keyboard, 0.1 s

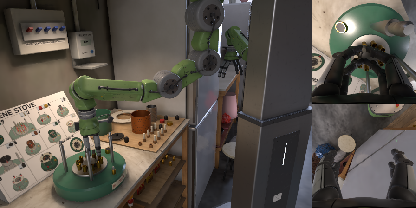R 471 316 1445, 0 100 0, -91 0 -41, 126, tips 18 -74 147, 18 74 147, -18 74 147, -18 -74 147. L -258 447 753, 1 100 0, 34 0 -94, 3, tips 18 9 146, 18 -9 146, -18 -5 145, -18 5 145. Base. Camera 542, -1 33 95, 100 4 0

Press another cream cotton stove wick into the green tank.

L> r1 x3
